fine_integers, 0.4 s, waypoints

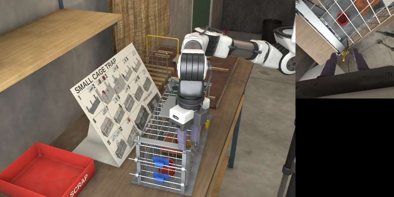R 449 563 181, 0 0 -100, -36 -93 0, 43. Base. Camera 258 1240 732, 36 -78 -51, -91 -40 -2
44869,56326,18133,30858,-5764,38,4271,0,0,0

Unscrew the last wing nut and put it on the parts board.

44899,56295,18148,25590,-18259,-56,4270,-1,1,-1
